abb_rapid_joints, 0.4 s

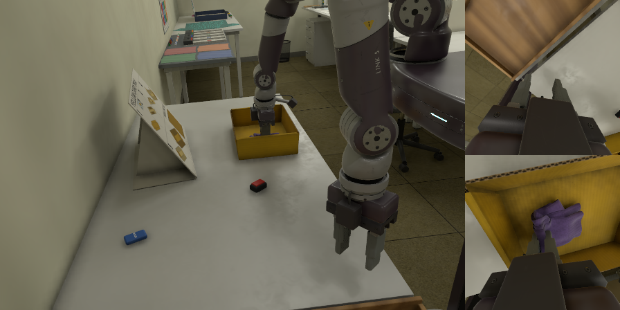R joints 41 59 24 81 -35 12 -6, 371 -494 43, 1 -16 -99, -1 -99 16, 13. L joints -4 46 11 132 1 -8 41, 320 169 119, 0 0 -100, 61 -79 0, 46. Torso joints 784. Base. Camera 531 629 556, -4 -89 -45, -99 8 -8
T_ROB_R: MoveAbsJ [41.0,59.0,24.0,80.5,-35.0,12.1,-6.1], vmax, fine, tool0;
T_ROB_R: g_MoveTo 13.2;
T_ROB_L: MoveAbsJ [-4.2,45.6,11.3,131.6,0.8,-8.4,40.8], vmax, fine, tool0;
T_ROB_L: g_MoveTo 45.6;
Set_torso [783.7];
Set_base [0.0,0.0,0.0];

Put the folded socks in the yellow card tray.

T_ROB_R: MoveAbsJ [41.5,61.0,21.2,81.6,-30.5,11.8,-11.0], vmax, fine, tool0;
T_ROB_R: g_MoveTo 8.3;
T_ROB_L: MoveAbsJ [-4.2,45.6,11.3,131.6,1.0,-8.4,40.7], vmax, fine, tool0;
Set_base [0.0,0.1,0.0];
